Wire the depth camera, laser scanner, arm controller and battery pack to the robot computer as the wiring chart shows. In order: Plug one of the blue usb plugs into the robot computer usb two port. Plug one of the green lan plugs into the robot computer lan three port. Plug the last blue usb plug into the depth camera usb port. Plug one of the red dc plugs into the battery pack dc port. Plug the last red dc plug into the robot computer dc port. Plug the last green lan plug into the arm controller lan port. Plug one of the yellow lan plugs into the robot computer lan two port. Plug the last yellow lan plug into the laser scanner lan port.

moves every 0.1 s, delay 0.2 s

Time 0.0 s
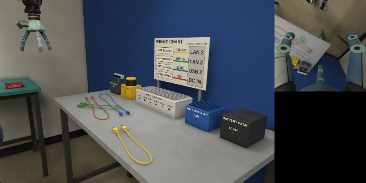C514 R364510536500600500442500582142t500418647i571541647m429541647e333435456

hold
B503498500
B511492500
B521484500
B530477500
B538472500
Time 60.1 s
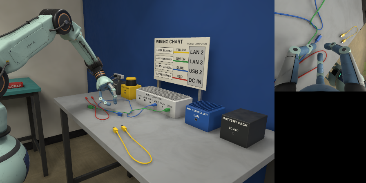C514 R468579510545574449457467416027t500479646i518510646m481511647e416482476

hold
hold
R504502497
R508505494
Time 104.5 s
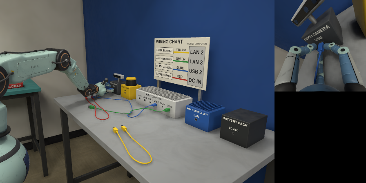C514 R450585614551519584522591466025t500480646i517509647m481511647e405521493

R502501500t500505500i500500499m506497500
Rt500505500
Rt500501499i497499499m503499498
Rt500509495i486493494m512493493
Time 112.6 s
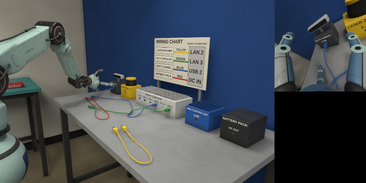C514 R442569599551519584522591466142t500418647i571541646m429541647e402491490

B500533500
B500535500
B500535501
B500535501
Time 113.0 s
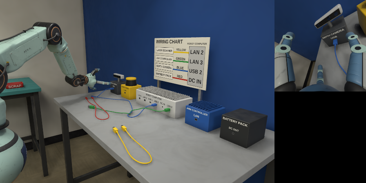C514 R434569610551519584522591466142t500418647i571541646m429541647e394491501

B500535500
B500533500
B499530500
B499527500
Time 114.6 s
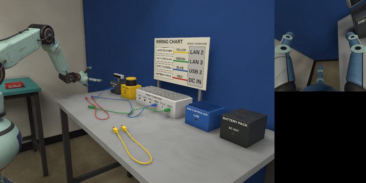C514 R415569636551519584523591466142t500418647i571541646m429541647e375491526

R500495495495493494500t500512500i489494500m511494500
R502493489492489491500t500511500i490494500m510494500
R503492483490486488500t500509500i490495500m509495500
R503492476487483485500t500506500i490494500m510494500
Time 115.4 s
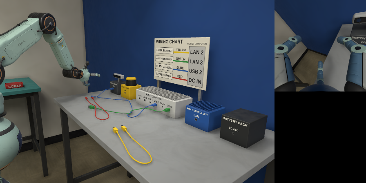C514 R416565623529529591560569459104t500436647i550529647m450529647e382478516

R503503455484480482500t500509500i490494496m510494497
R503505455484480482500t500509499i490494491m510494492
R503508456484480482500t500509500i488494487m510494489
R504509457485479481500t500509498i490494490m510494489
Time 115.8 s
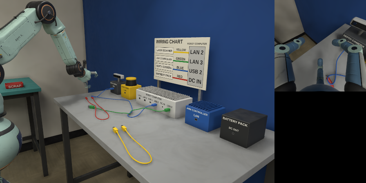C514 R417566603512545588586539468077t500447647i537521644m462522645e388467504

R505509460485479482500t500512492i490495494m510494493
R505511462485479482500t500512489i491495498m509495497
R504513466487479482500t500512489i495497500m505497499
R503514473487478482500t500510493i496497500m505497500
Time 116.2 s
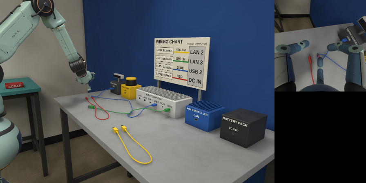C514 R418571585502562578599507492048t500461642i524514633m475514633e391461495

R501514480488478482500t500508497i497498500m505498500
R501512485490480484500t500506499
R500510490492483487500t500505500m502499500
R500508495494487490500t500504500
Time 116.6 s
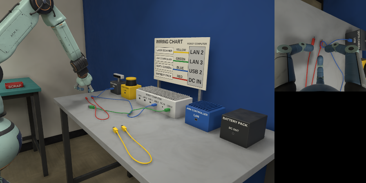C514 R419577573497575566595481526030t500473633i518510633m482511633e392459491

R500506498496490493500t500503499i498499499m502499499
R500504499498494496500t500505497i494496496m506496496
R500502499499497498500t500501499i498499499m502499499
R500501500499498499500t500504499i495497498m504497498
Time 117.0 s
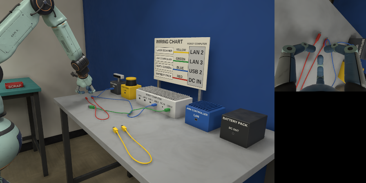C514 R419580571496580560585471544024t500478632i517509632m484510632e392459492

Rt500500502i503502502m496502502
hold
hold
R498505504
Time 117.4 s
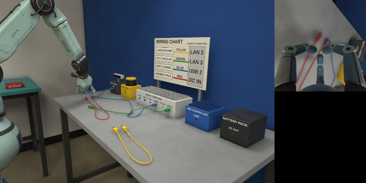C514 R419580571496581559583471547019t500481632i514508631m485508631e392460492

R496512510500499500500
R495518516500498500500
R494521518500498500500
R495520515500498500500
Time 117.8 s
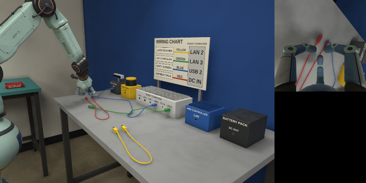C514 R418584574495581559583471548023t500480633i517509632m483510632e393462494

R497517511500498500500
R498512507
R498508503
R499504501
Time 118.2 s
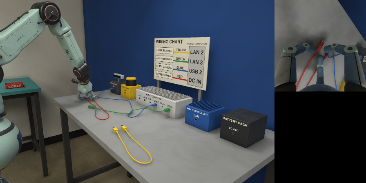C514 R416592580493581558581471550023t500480633i517510632m483510632e395469501

hold
hold
Rt500505500i496498500m504497500
hold
Rt500505500i496498500
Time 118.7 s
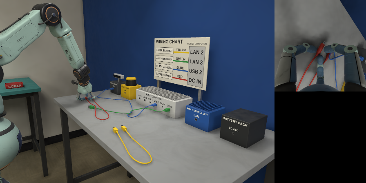C514 R416593580493581558582471550023t500481632i517509632m483510632e395470502

Rt500504500i496498500m504497500
R500501501t500504500i496498500m504497500
Rt500501500i496498500m504497500
Rt500498500i496498500m499500500
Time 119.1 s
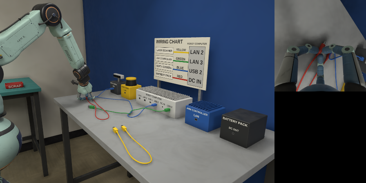C514 R416594580493581558581471550011t500487632i512507632m488508632e395470502

R500501500t500502499i498499499m502498498
R500502500500499500500t500504498i496498497m504497496
Rt500504498
R500501500500500500500
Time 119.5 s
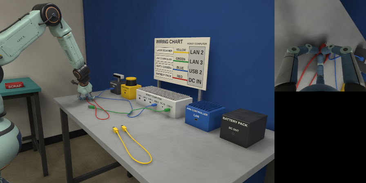C514 R416594580493581558581471550009t500488633i510506632m489507633e395470502

Ri498498499
Rt500504497m505496496
Ri499499500m504496497
Rm505495496
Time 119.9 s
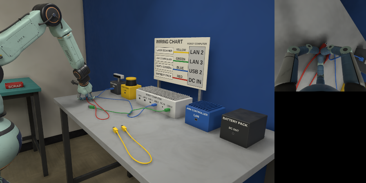C514 R416594580493581558581471551007t500488633i508505630m489507632e395471503

Rm504496497
Rm505495496
R500500500t500506496i496498499m507494495
R500497500t500507495i496497498m508493493
R500493500t500506496i497498499m507494494
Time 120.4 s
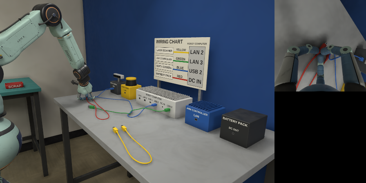C514 R416594580493581558581471551007t500488633i508505630m489507632e395471502

R500489500t500505496i499500500m505495495
R500485500t500504498i498499499m505496497
R500480501
R500479501
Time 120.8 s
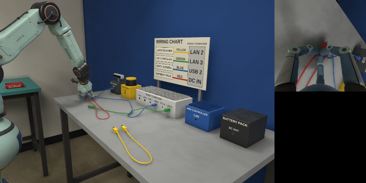C514 R416590580493581558581471551003t500490631i506504630m491506631e395469501

R500480500i498498499
R500483499
R500488500
R500492500
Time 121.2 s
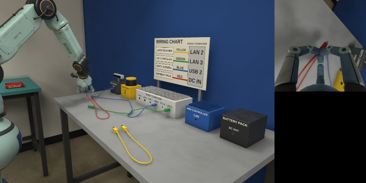C514 R416581580493581558581471551002t500490632i506503629m492506632e392464497

hold
hold
hold
B500499500
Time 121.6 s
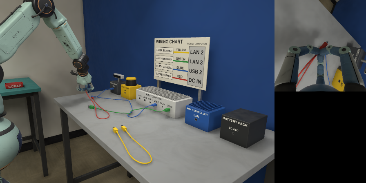C514 R416579580493581558581471551002t500490632i506503630m492506632e391461496

B500496500
R500500500 B500491500
B500486500
B500481500
B500477500
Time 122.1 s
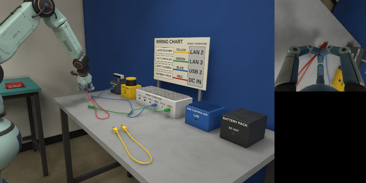C514 R416579579493581558581471551002t500490632i506503630m492506632e392462494

B500474500
B500471500
B500468500
B500466500
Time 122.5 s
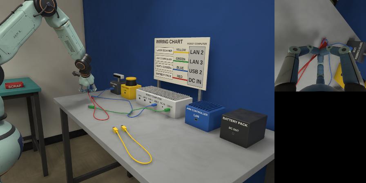C514 R422579571493581558581471551002t500490632i506503630m492506632e397462486

B500464500
B500463500
B500464500
B500464500
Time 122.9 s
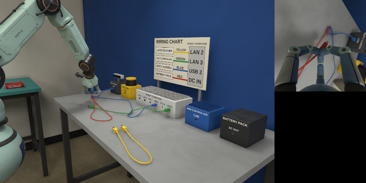C514 R431579559493581558581471551002t500490632i506503630m492506632e406462474

B500465500
B500466500
B500468500
B500471500
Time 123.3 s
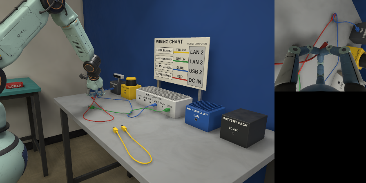C514 R440579546493581558581471551002t500490632i506503630m492506632e415462461

B500475500
B500477500
B500481500
B500486500
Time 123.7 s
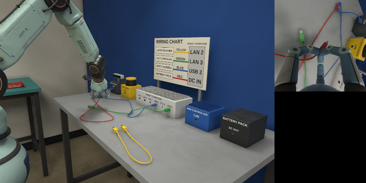C514 R448579535493581558581471551002t500490632i506503630m492506632e423462451

B500491500
B500495500
hold
hold
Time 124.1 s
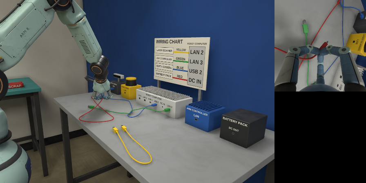C514 R452579530493581558581471551002t500490632i506503630m492506632e427462445

hold
R508494492500503500500
R517487483501507501500
R526484474501510501500
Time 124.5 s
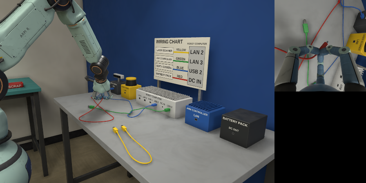C514 R452579530493581558581471551002t500490632i506503630m492506632e427462445

R532485468500512501500
R535488464499513501500
R535492462499513501500
R535495461499513501500t500506497i496498498m507495495
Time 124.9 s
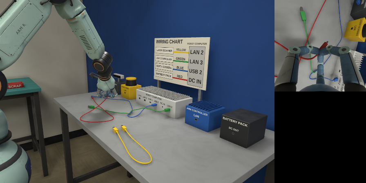C514 R463572519500580560588471538002t500490632i506503630m492506632e428456437

R535497460499513501500t500505498i497498499m506496496
R536498460499513500500t500506497i496498498m507495495
R536500460499513500500t500505497
R536500461499513500500i497498498m506495495
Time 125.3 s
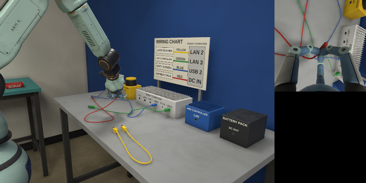C514 R479570502510581558594473521002t500491632i505503630m492506632e430453428

R536499463499512500500i496497498m507495495
R536500463500512500500
R537502463500513500500i497498498m506495495
R537503464500512499500i496498498
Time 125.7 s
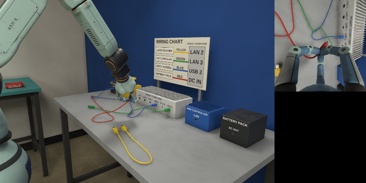C514 R495569485520581554597474503002t500491633i505503630m492506633e434452422

R537504463499512499500t500506496m507495494
R537503462500512499500m507495495
R536502462500511499500
R536503463500511498500
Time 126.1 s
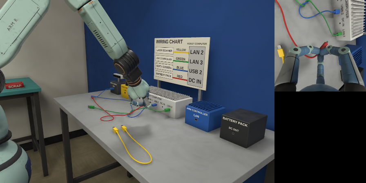C514 R512570468530581550595474485002t500491633i505503630m492506633e439454417

R537505463500511498500
R538506463500511498500
R538505464501510498500
R538505465501510498500
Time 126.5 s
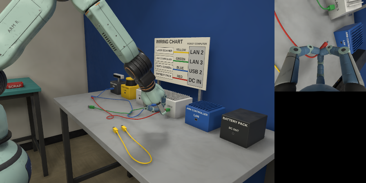C514 R528572452539580545591472469001t500491633i505503631m492506633e446458412

R537506466501510497500
R537506467501509497500
R538506468501509497500t500507496i495497497m508494494
R539508468501509496500t500507495i494496496m509494493
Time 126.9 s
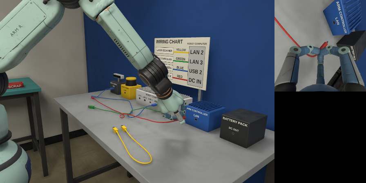C514 R545575436548578539585471455001t500491633i505503631m492506633e454464406

R539510469501508496500t500508495i493496495m510493492
R535510473502507496500
R531509478502506496500
R524507485502505497500
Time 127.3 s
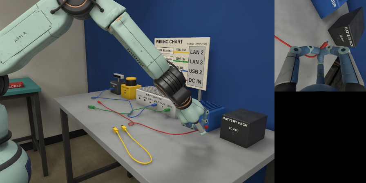C514 R563578422556576534577468445001t500491633i505503631m492506633e463473401

R517506492501503498500
R509503497t500507495i495496496m509494493
R503501499500501499500t500506496i496497497m507494494
hold
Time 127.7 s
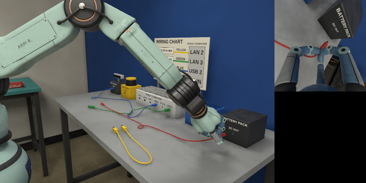C514 R574582414561572532572467439001t500491633i505503631m492506633e468481397

hold
R504502504
R508505508500499500500
R510506510
